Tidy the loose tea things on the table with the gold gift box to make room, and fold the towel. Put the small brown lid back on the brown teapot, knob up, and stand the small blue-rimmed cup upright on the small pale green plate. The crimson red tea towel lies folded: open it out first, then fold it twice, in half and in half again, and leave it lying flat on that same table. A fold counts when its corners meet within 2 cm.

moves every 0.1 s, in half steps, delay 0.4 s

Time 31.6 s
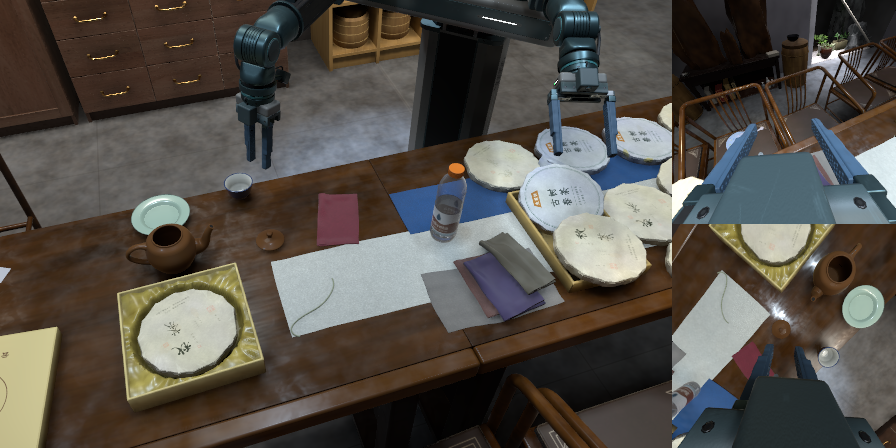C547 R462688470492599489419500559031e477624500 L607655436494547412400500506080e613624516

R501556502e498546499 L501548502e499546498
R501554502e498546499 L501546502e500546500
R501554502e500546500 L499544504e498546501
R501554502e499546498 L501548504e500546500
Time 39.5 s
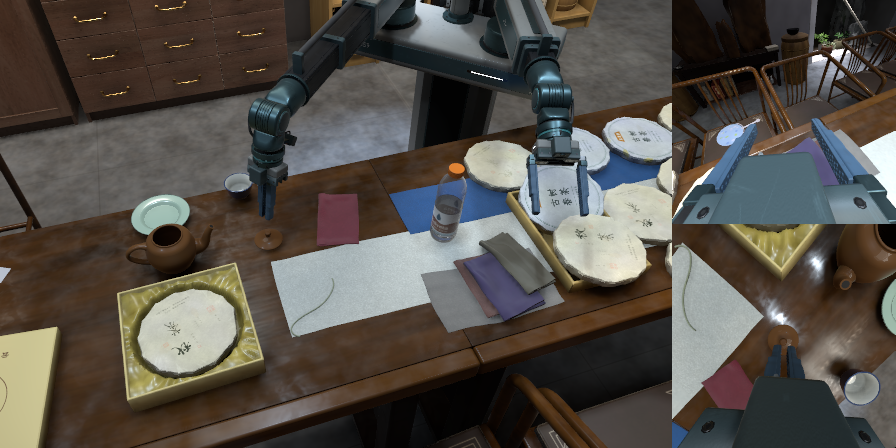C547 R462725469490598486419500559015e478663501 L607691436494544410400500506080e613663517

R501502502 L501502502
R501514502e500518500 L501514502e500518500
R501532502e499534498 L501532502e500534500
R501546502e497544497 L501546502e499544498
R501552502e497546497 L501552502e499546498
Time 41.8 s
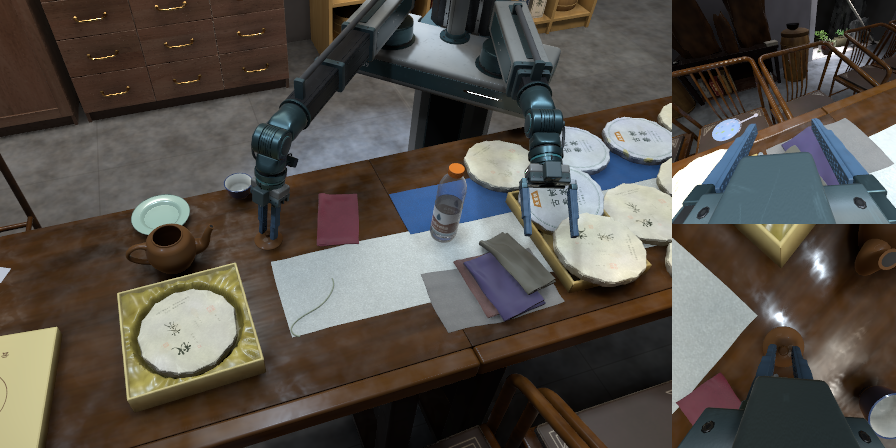C547 R462741469490598485419500559022e478679501 L607706436494544410400500506080e613679517

hold
R501496502500500500496
hold
hold
R501494502 L501494502
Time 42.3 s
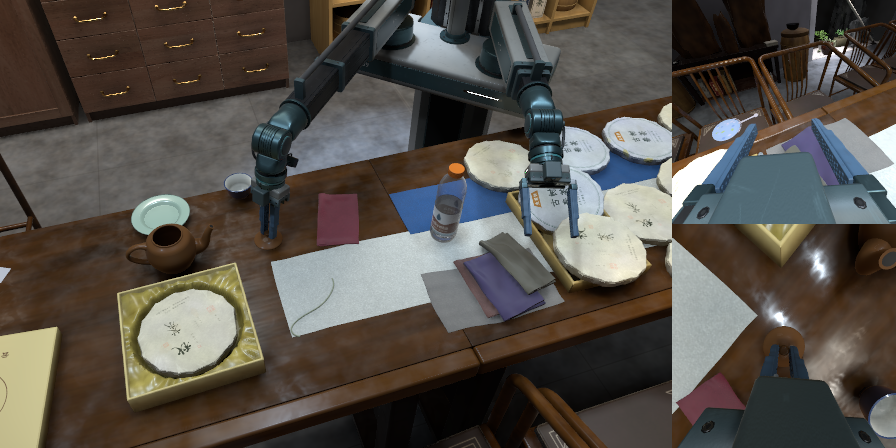C547 R462741469490598486419500559015e478679501 L607706436494544410400500506080e613679517

R501484502e500486500 L501484502e500486500
R501468502e500472500 L499468502e500472500
R501452502e501460502 L499452502e499460502
R501440502e501454504 L501440502e501454504
R500438500e501454504 L501438502e501454504
R500436500e501454504 L501440502e501454502
R501438502e501454502 L501444502e501454502
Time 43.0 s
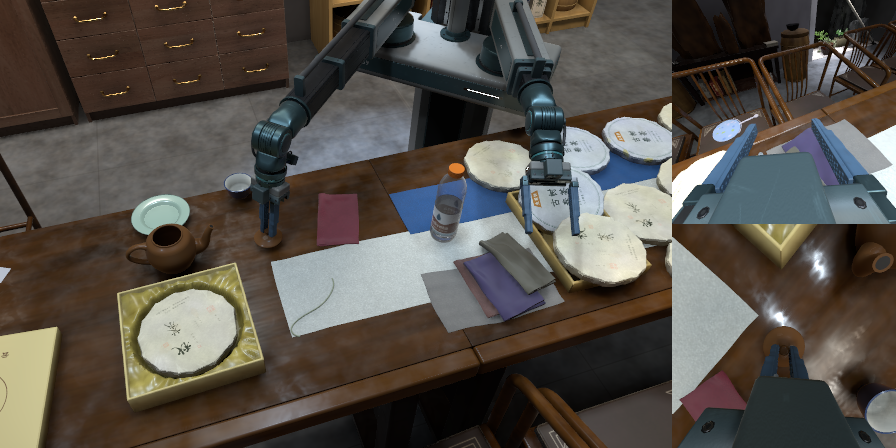C547 R462738469490598486419500559015e478676501 L607704436494544410400500506080e613676517

R501438502e501454502 L501446502e500454500
R501438502e500456500 L501446502e500456500
R501442502e498454501 L501448502e500454500
R501450502e497454497 L501458502e499454496
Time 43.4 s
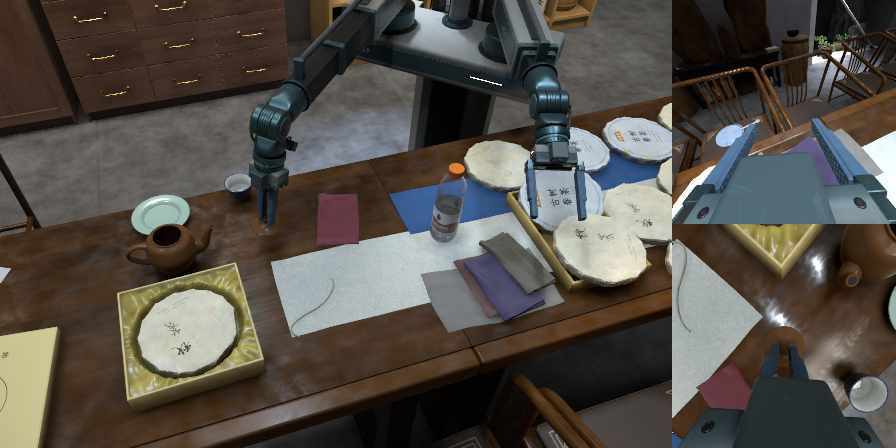C547 R462728469489598485419500559015e479666501 L607693436494542409400500506080e613666518

R501466502e497470497 L501474502e499470496
L501488502
hold
hold
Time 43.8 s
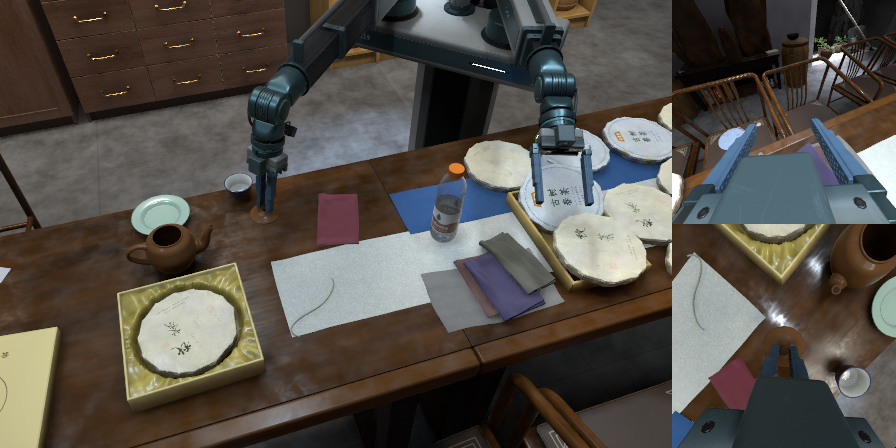C547 R462718469489598485419500559015e479656501 L607683436494542410400500506080e613656518

hold
R478496487
R457496470
R436498453
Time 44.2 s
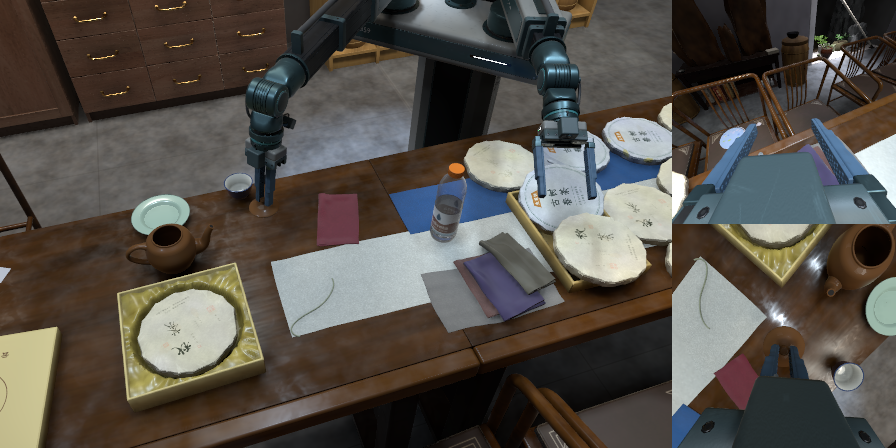C547 R462714469490598486419500559015e478652501 L607680436494544410400500506080e613652517

R428496447
R421496444
R421496444
R421496442
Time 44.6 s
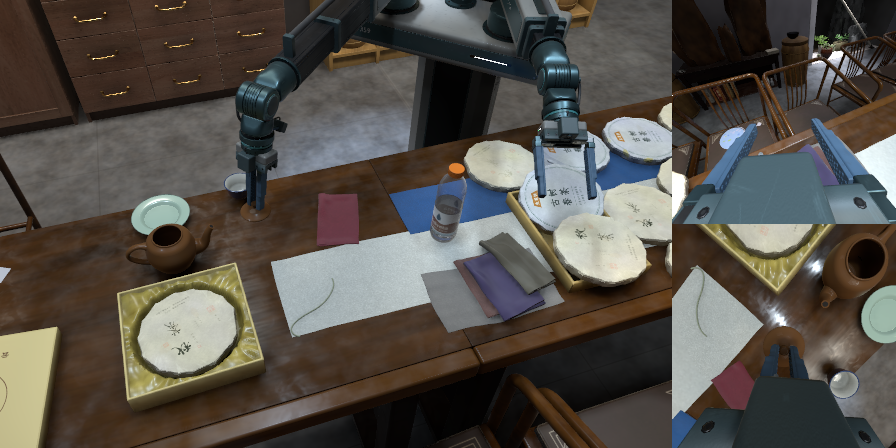C547 R456714465490598486419500559015e474652498 L607680436494544410400500506080e613652517

R424496446
R433496451
R449496462
R470496479
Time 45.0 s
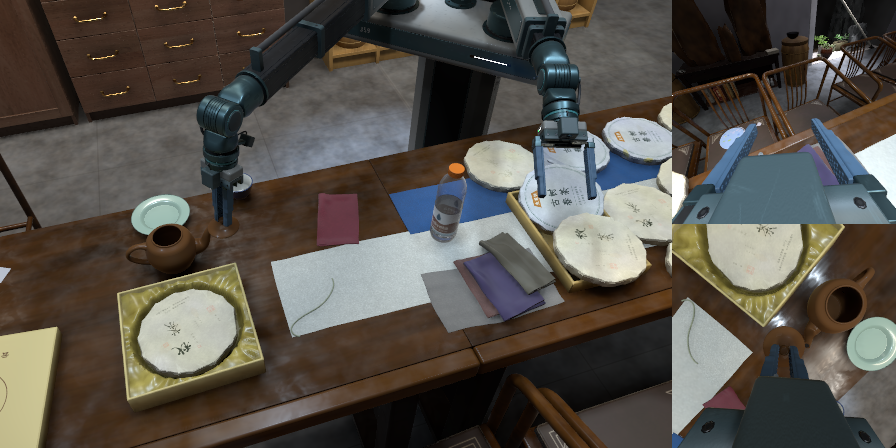C547 R440714452490598486419500559015e459652485 L607680436494544410400500506080e613652517

hold
hold
hold
R485496512
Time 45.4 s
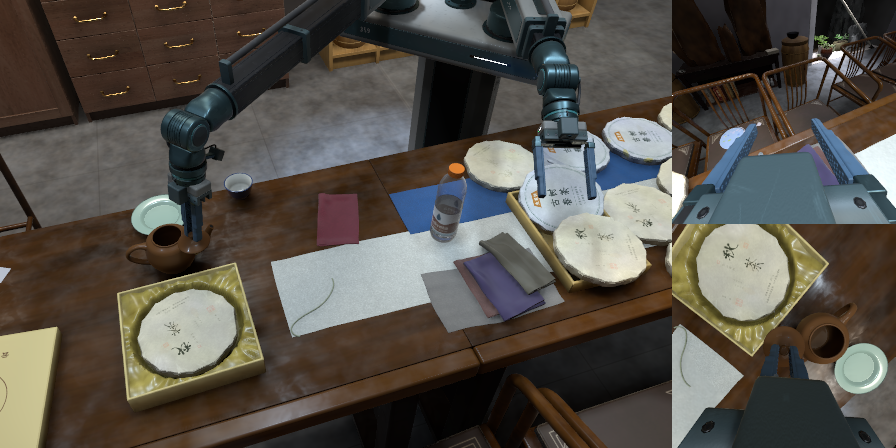C547 R427714443490598486419500559015e446652474 L607680436494544410400500506080e613652517

R465496524
R448496537
R442496540
R446496537
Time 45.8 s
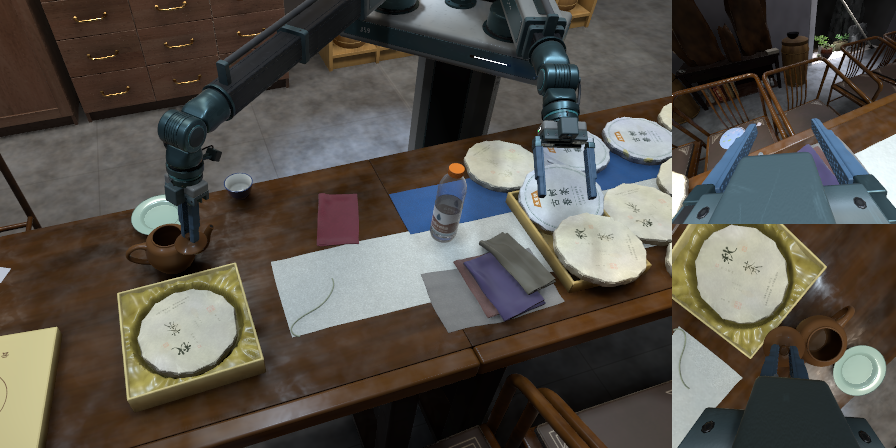C547 R426714443490598486419500559015e445652474 L607680436494544410400500506080e613652517

R458496530
R477496516
R493496506
hold
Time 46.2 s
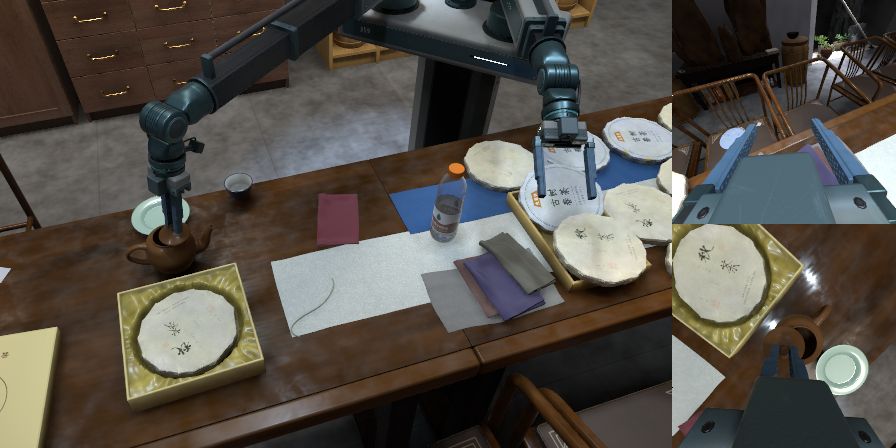C547 R415714450490598486419500559015e436652480 L607680436494544410400500506080e613652517

hold
R501496502
hold
hold
R501498502 L501498502
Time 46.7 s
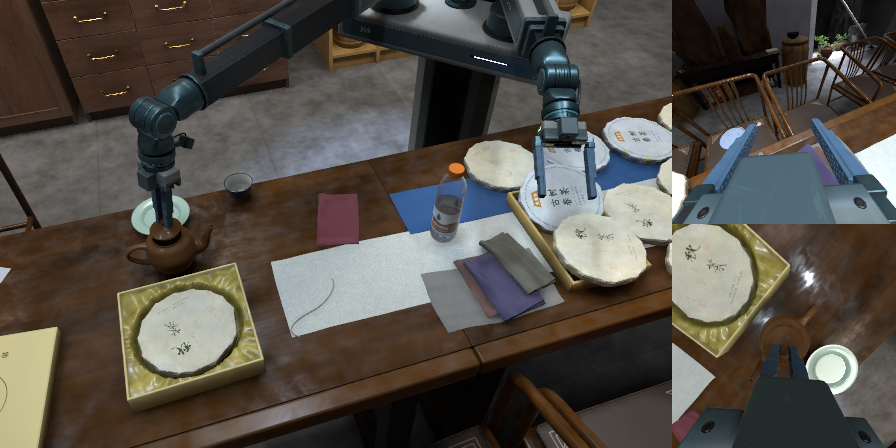C547 R411714453490598486419500559015e431652483 L607680436494544410400500506080e613652517

R501500502 L501500502
R501502502 L501502502
R501504502 L501504502
R501504502 L501506502
R501504502 L501506502
R501504502 L501506502
R501506502 L502506501
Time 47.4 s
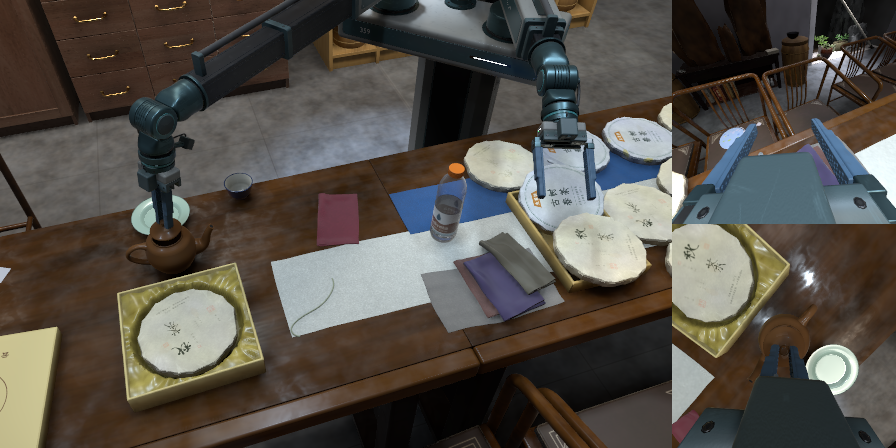C547 R411715453490598486419500559015e431653483 L607680436494544410400500506080e613653517

R501506502 L502506501
R501506502 L501506502
R501506502 L501506502
R501504502 L501506502
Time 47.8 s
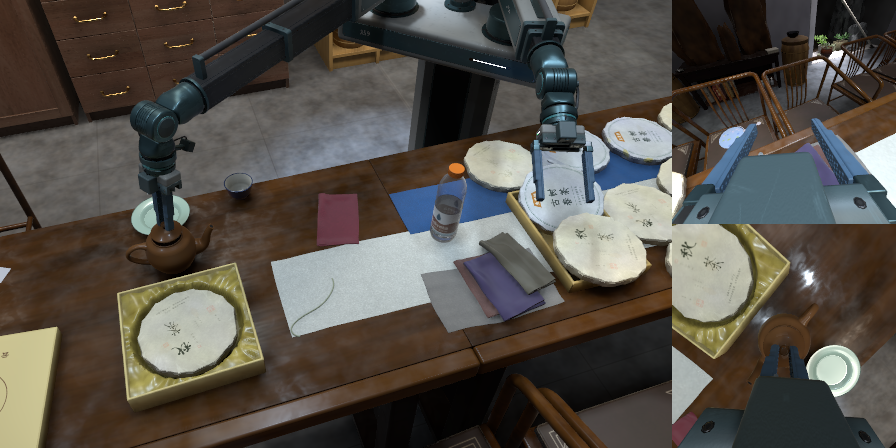C547 R411716453490598486419500559015e431654483 L607682436494544410400500506080e613654517

R501504502 L501504502
R500502500 L501502502
L501502502
R501496502 L500496500
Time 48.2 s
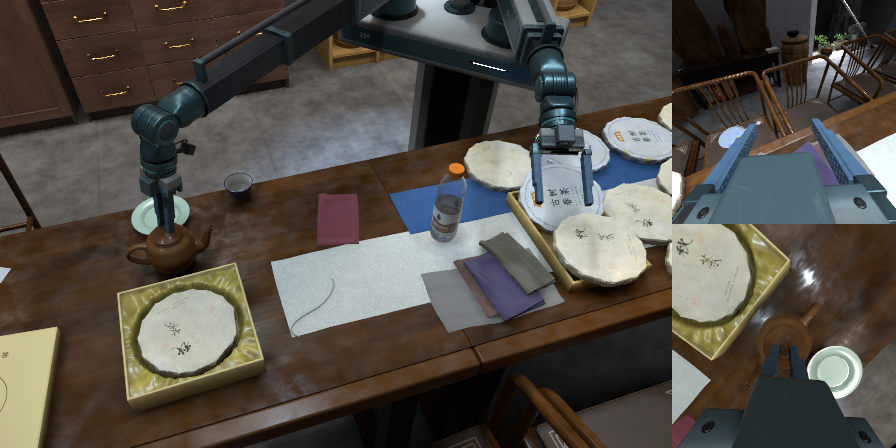C547 R411719453490598486419500559015e431657483 L607684436494544410400500506080e613657517

hold
hold
hold
hold
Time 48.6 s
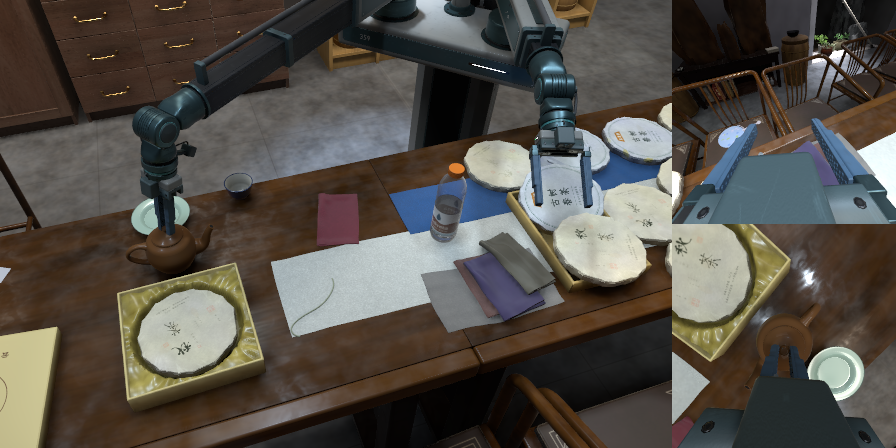C547 R411719453490598485419500559015e431658483 L607685437494544410400500506080e613658517

R501496502500500500518
hold
hold
hold
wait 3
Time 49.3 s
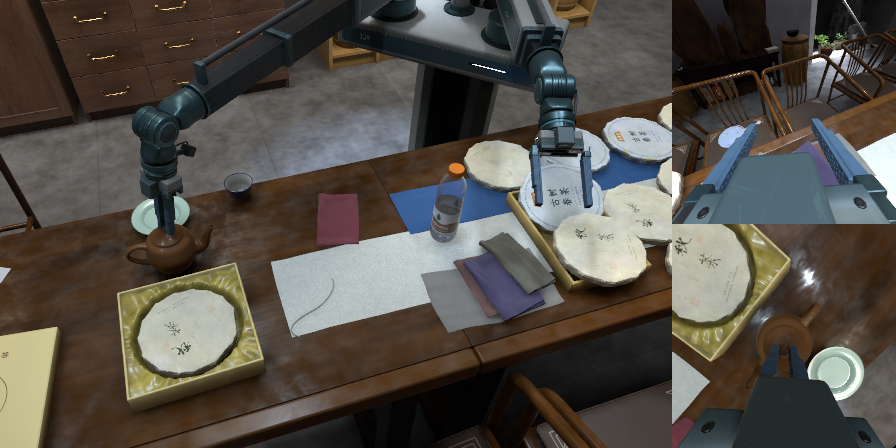C547 R411719453490598485419500559015e431657483 L607685436494544410400500506080e613657517

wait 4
R501494502 L501496502
R501486502e500490500 L501486502e500490500
R501474502e500478500 L501474502e500478500
R501464502e500470500 L501466502e500470500
R501470502e500474500 L501470502e500474500
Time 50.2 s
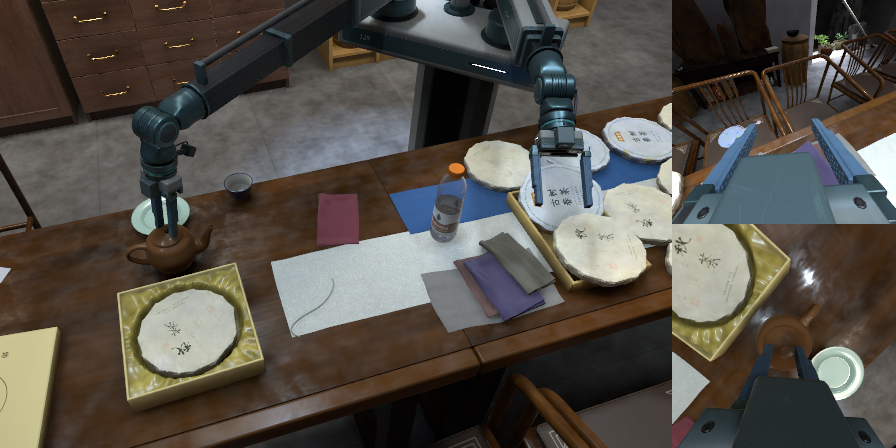C547 R411719453490598485419500559033e431657483 L607685436494544410400500506080e613657517

R501482502
hold
hold
R512498524502500499540
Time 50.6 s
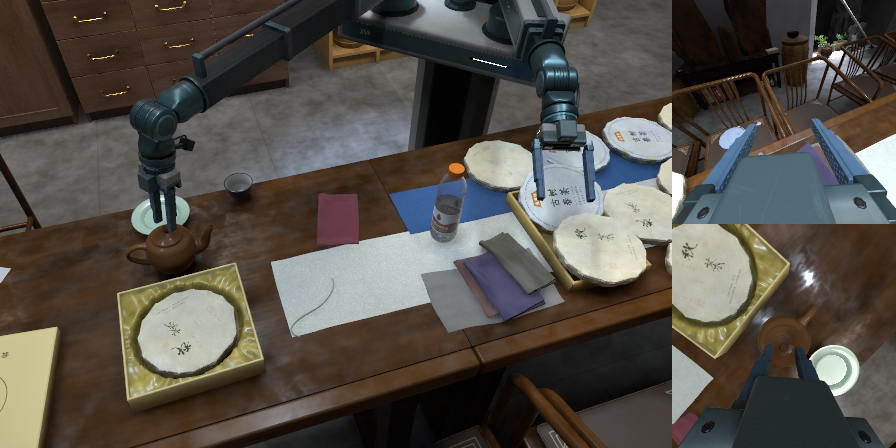C547 R411715453490598485419500559033e431654483 L607680436494544410400500506080e613654517

R527498547503500497540
R538498566505500497540
R543498578505500497540
R547498583505500497540
R547498583507500494529
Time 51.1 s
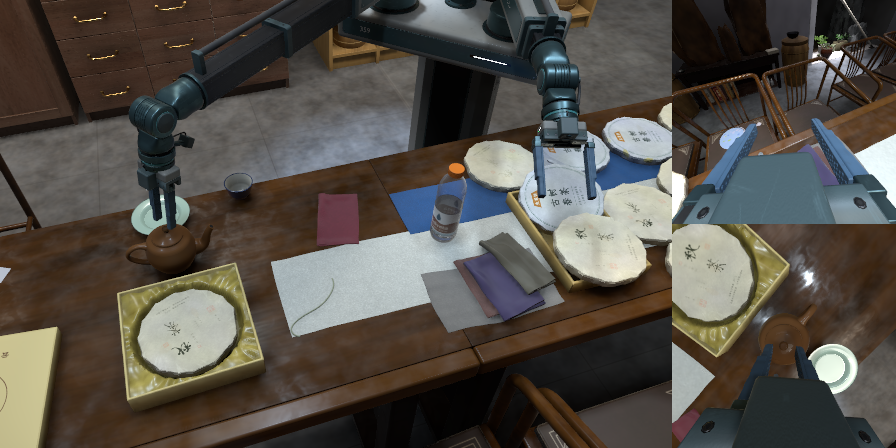C547 R412714454490599486419500559033e432652484 L607680436494544410400500506080e613652517

R547500583507500494500
R547500583507500496500
R547498583507500496500
R546498581507500496500
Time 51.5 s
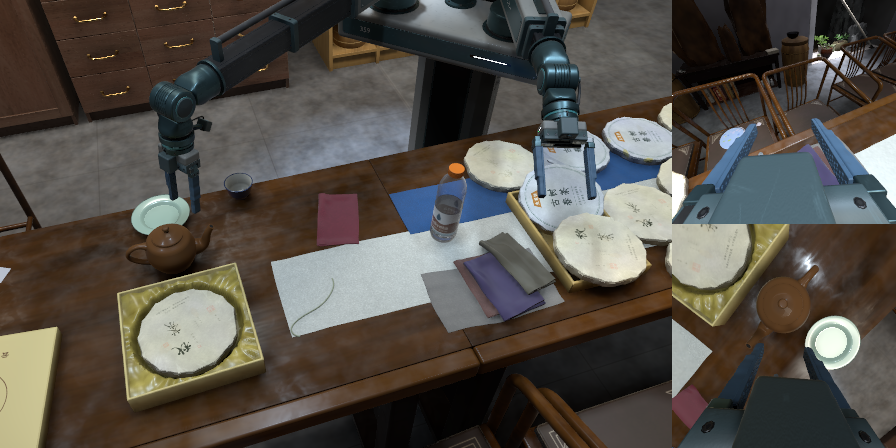C547 R420714469492599489419500559066e439652497 L607680436494544410400500506080e613652517

R546498581507500494500
R546498581507500494500
R540498572505500497500
R532498558503500497500
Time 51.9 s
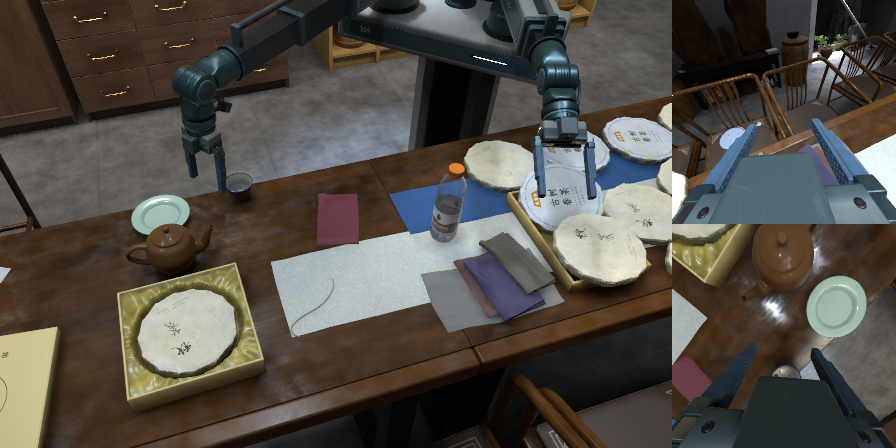C547 R430715486496600494419500559080e447652511 L607680436494544410400500506080e613652517

R517498533
R505498511502500499500
R501498502
hold
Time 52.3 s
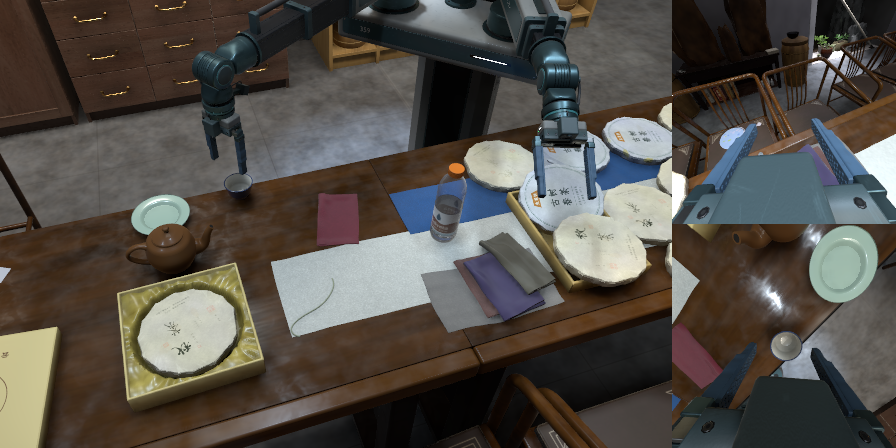C547 R439715502499600499419500559080e455652524 L607680436494544410400500506080e613652517

L501498504
R501508502e500512500 L501508504e501512502
R501524502e500528500 L501524502e500528500
R501542502e500540500 L501540502e499540498
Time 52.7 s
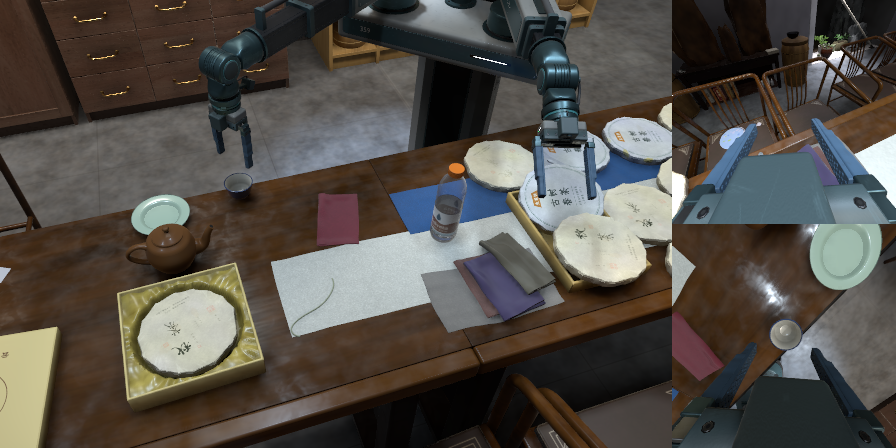C547 R441715506500600500419500559080e456652527 L607680436494544410400500506080e613652517

R501550502e500546500 L501550502e499546498
R501552502e500546500 L501550502e499546498
R501544502e500546500 L502542501e500546500
R502532501e500534500 L502528501e501534502
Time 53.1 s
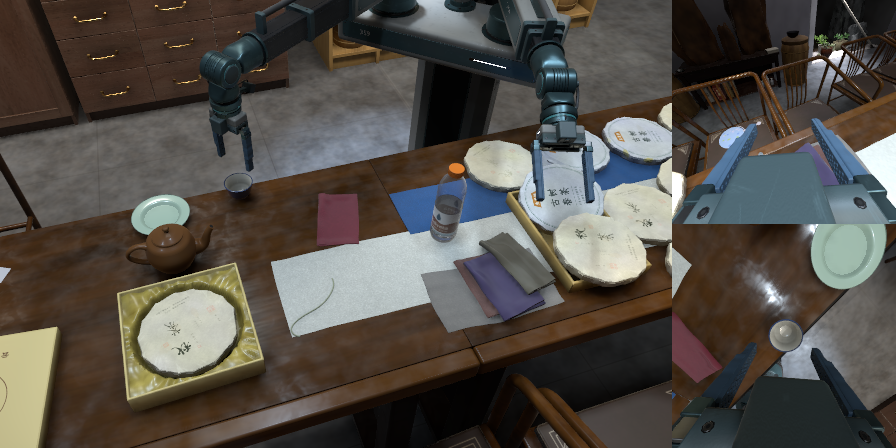C547 R441718506500600500419500559080e456654527 L607683436494544410400500506080e613654517

hold
hold
hold
hold
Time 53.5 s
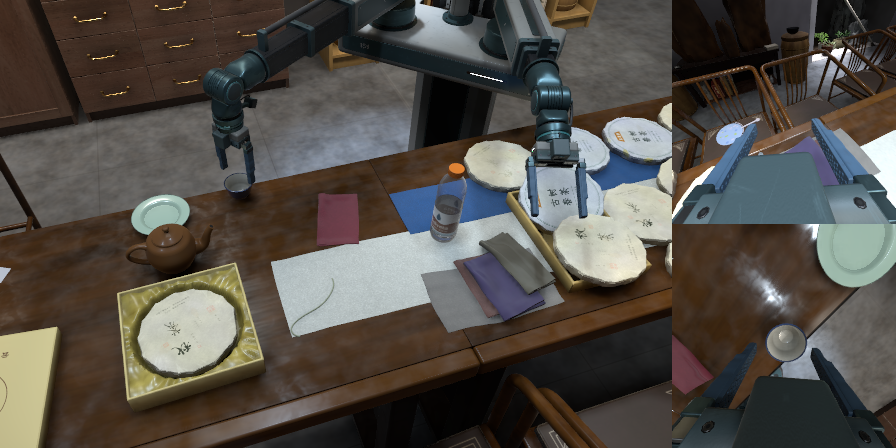C547 R441728506500600500419500559080e456664527 L607693436494544410400500506080e613664517

R497496505
R494496508
hold
hold
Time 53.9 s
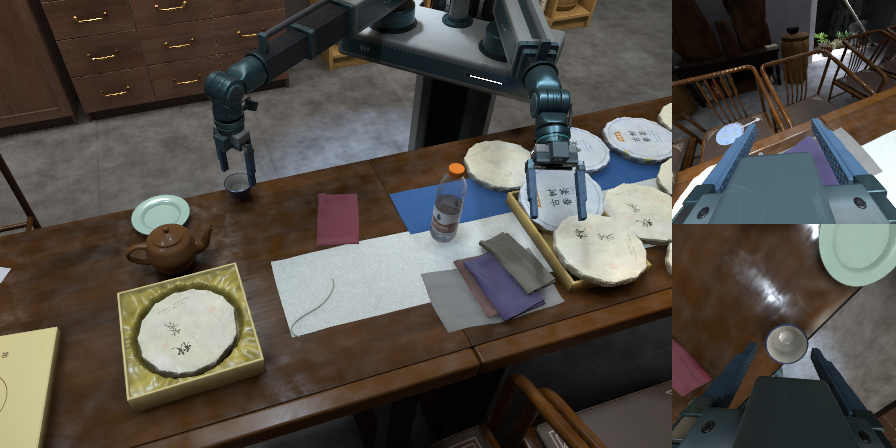C547 R442729506500600500419500559080e457666527 L607694436494544410400500506080e613666517

hold
R501502502 L501502502
R501514502e498518501 L501514502e500518500
R501532502e498532501 L501532502e500532500
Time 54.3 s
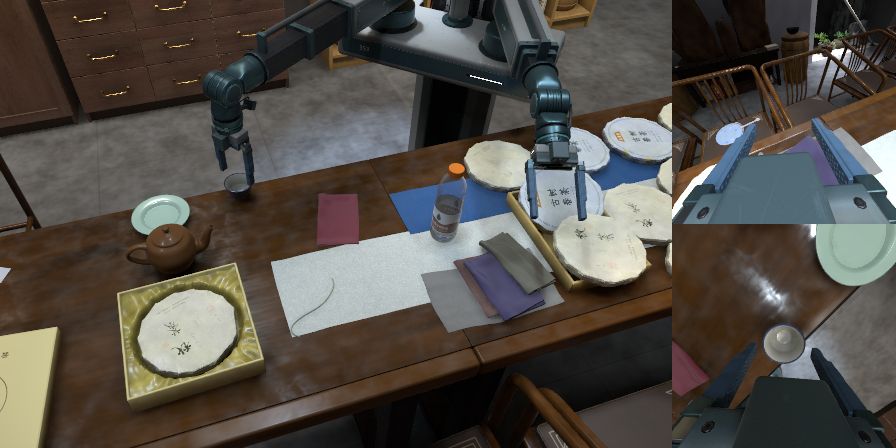C547 R441729507500600500419500559080e456666528 L607694436494544410400500506080e613666517

R501542502e500544500 L501542502e500544500
R501544502e500546500 L501542502e500546500
R501532502e500536500 L501532502e500536500
R502514501e500518500 L501514502e500518500
hold
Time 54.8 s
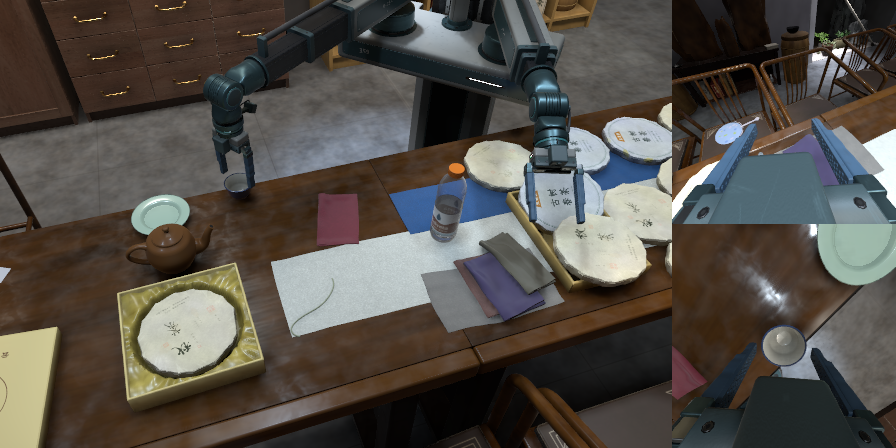C547 R441732507500600500419500559080e456670528 L607697436494544410400500506080e613670517

L501496504
hold
hold
R500498500500500500497
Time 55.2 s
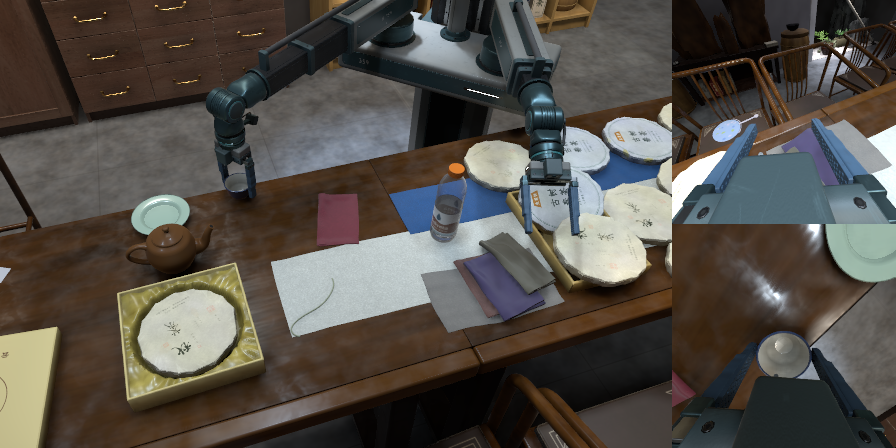C547 R441740507500600500419500559080e456677528 L607705436494544410400500506080e613677517

hold
R501498502
R501498502500500500497
hold
R501498502500500500497
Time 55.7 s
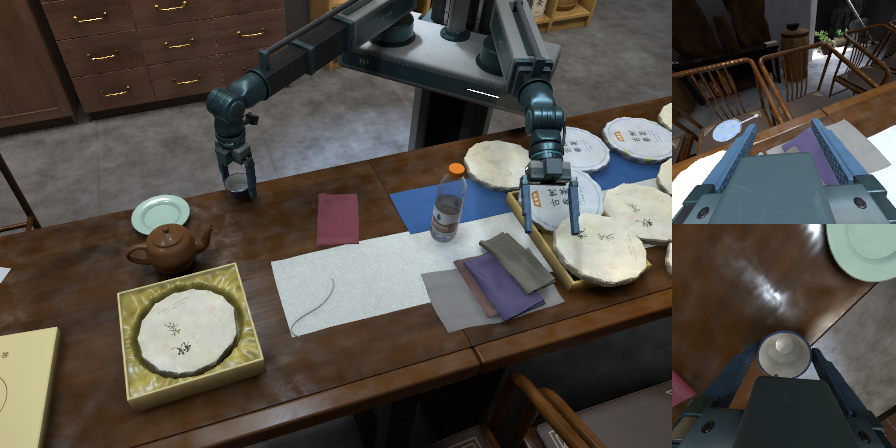C547 R441740507500600500419500559080e456677527 L607705436494544410400500506080e613677517

hold
R501498502500500500497
hold
hold
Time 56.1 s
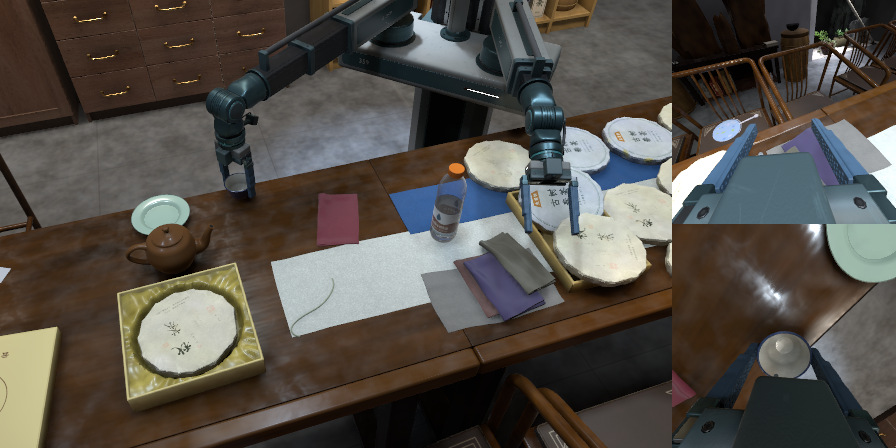C547 R441740507500600500419500559074e456677527 L607705436494544410400500506080e613677517

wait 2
R501494502 L501494502
R501482502e501484502 L501482502e500484500
R501466502e501470502 L501466502e500470500
R501456502e501460502 L501456502e500460500
R501460502e501464502 L501460502e500464500
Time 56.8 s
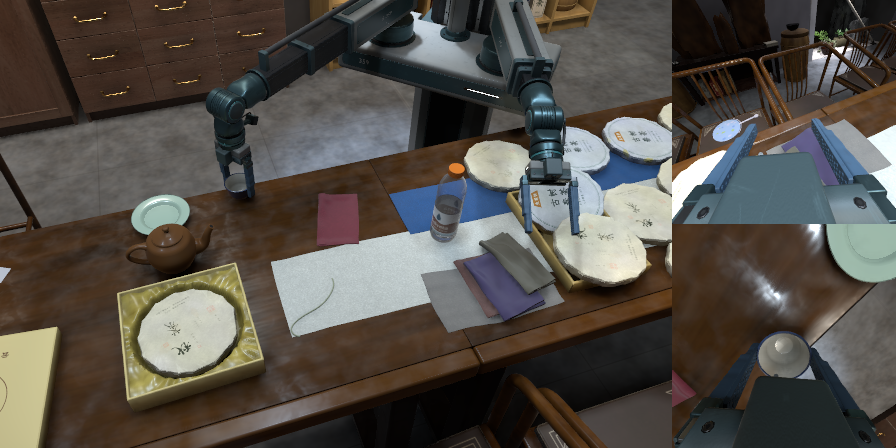C547 R441740507500600500419500559070e456677527 L607705436494544410400500506080e613677517

R501476502e501480502 L501476502e500480500
hold
hold
hold
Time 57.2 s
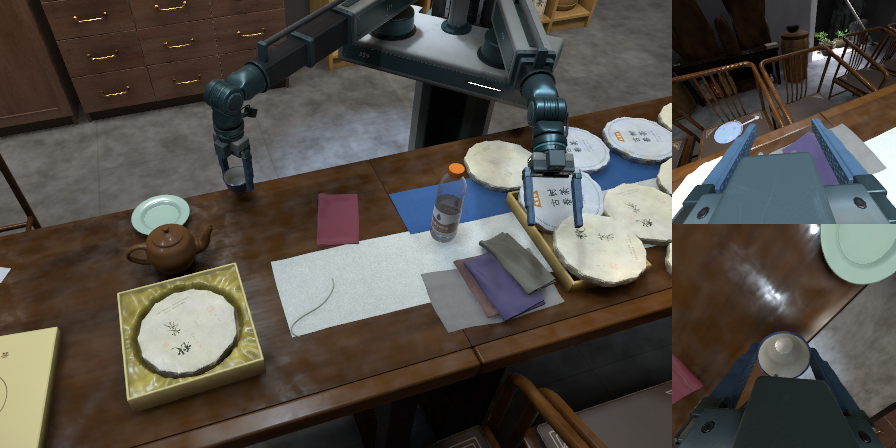C547 R441733507500600500419500559070e456671527 L607698436494544410400500506080e613671517

hold
R475496490
R446496477
R420498465
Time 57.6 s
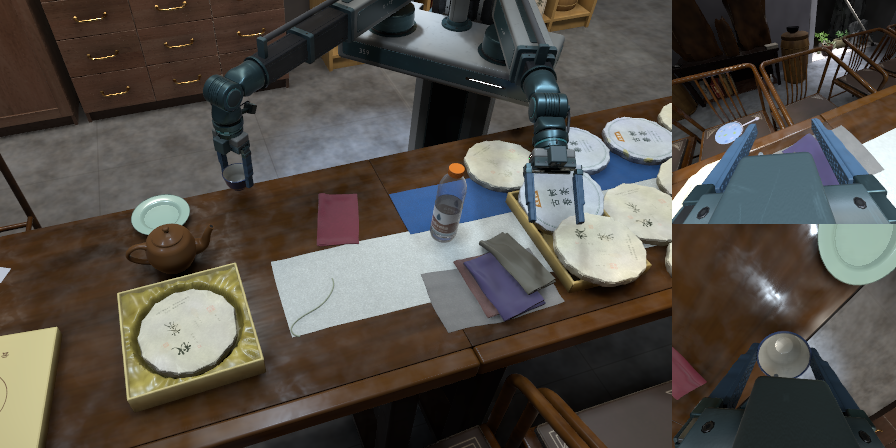C547 R441732507500600500419500559070e456669527 L607697436494544410400500506080e613669517

R409498460
R402496458498500501500
R401496456
R400496458
R404496459
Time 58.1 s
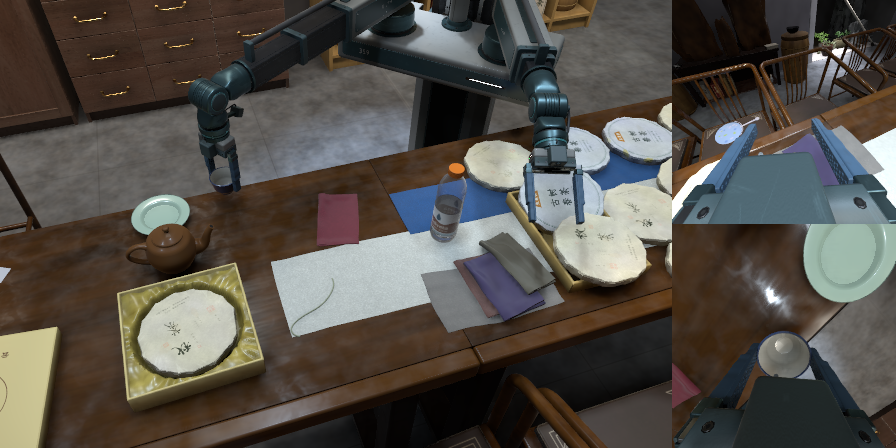C547 R431732503500600500419500559070e446669522 L607697436494544410400500506080e613669517

R416496464
R432496470
R463496485
R489496497
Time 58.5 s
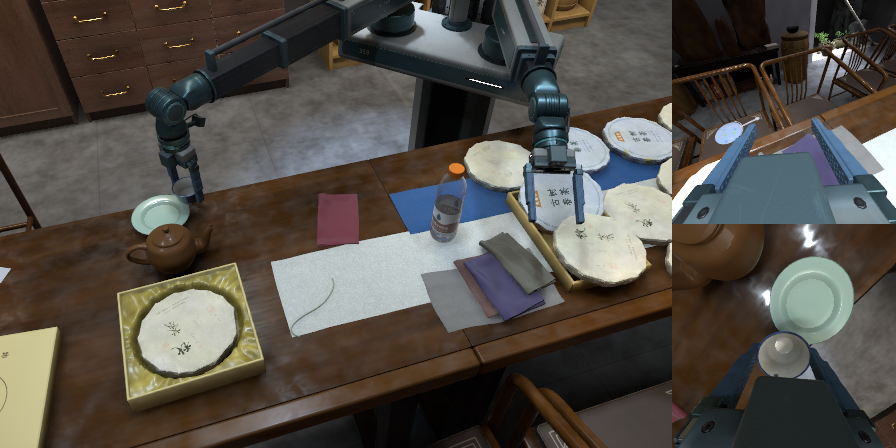C547 R410732493500600500419500559070e426669513 L607697436494544410400500506080e613669517

hold
hold
hold
hold
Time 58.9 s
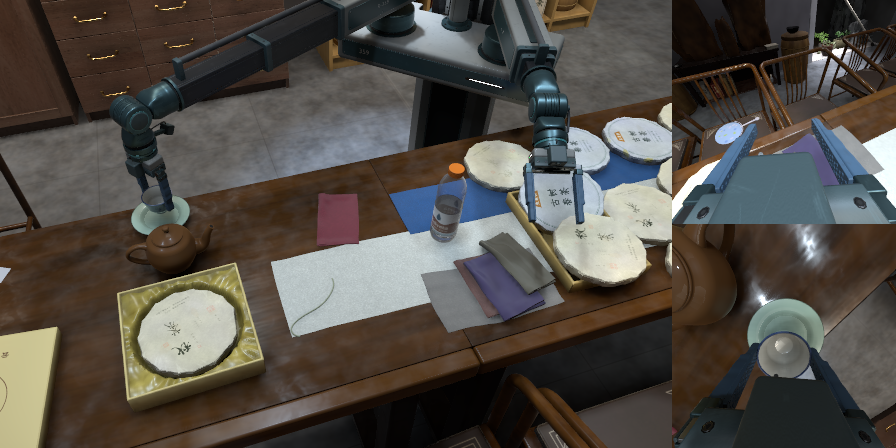C547 R396732487500600500419500559070e413669506 L607697436494544410400500506080e613669517

hold
L502498501
R500498500 L502500501
R500502500 L501502502
R501502502 L501504502
R502502501 L501504502
R502504501 L502504501
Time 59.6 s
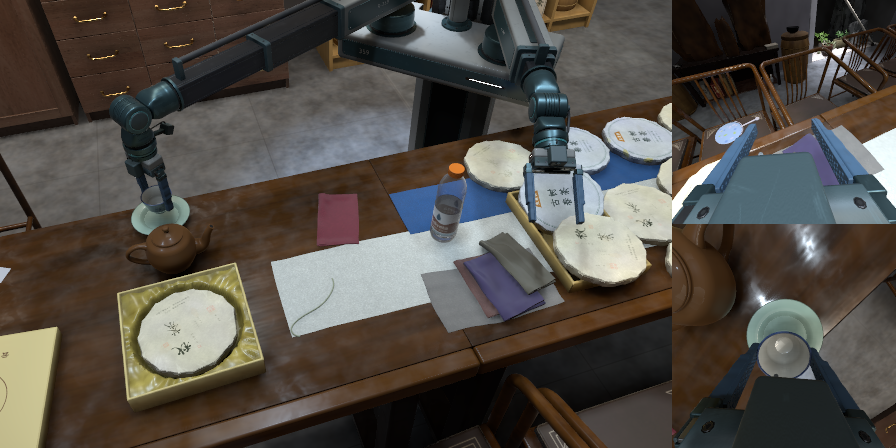C547 R396732487500600500419500559070e413669506 L607697436494544410400500506080e613669517

R501506502 L502506501
R501506502 L500506500
R501506502 L501506502
R501506502 L501508502
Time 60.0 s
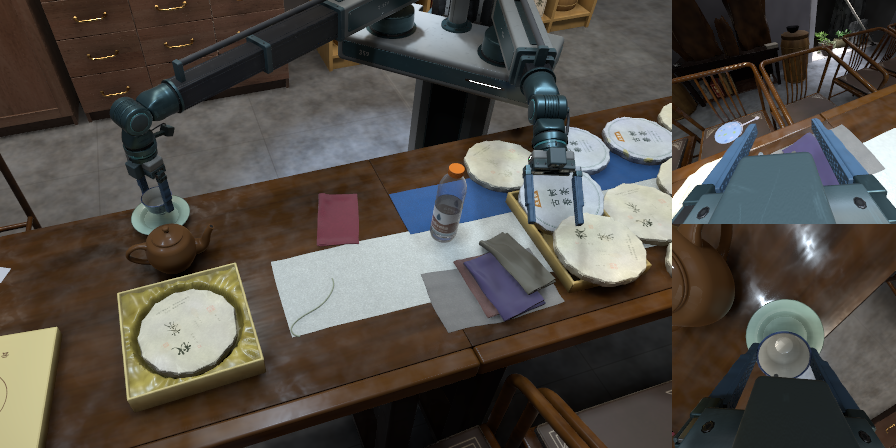C547 R396733487500600500419500559070e413670506 L607698436494544410400500506080e613670517

R501506502 L502508501
R501506502 L501506502
R502506499 L501506502
R502504499 L501506502
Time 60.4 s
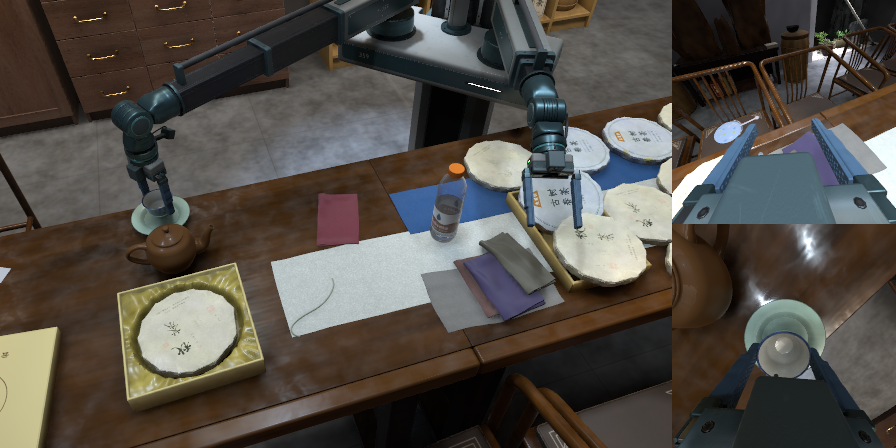C547 R396735487500600500419500559070e413672506 L607700436494544410400500506080e613672517

R501504502 L502506499
R501502502 L502504501
R501502502 L501502502
L501500502
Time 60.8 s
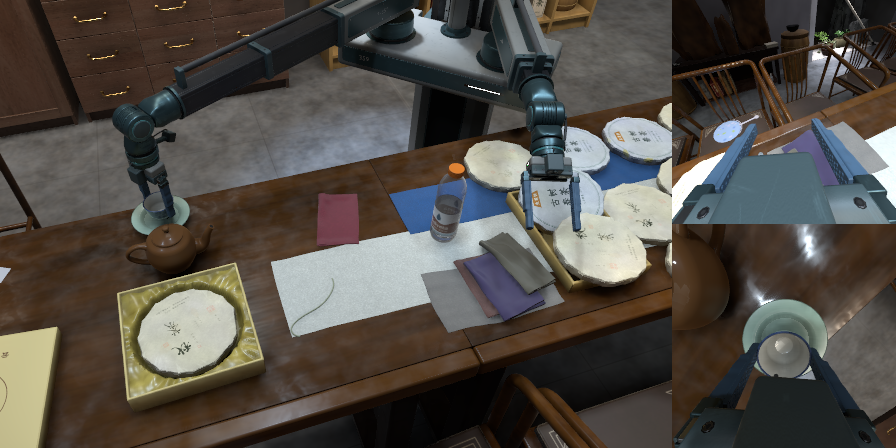C547 R396737487500600500419500559070e413674506 L607702436494544410400500506080e613674518

R501496502 L501496502
hold
hold
L502498501
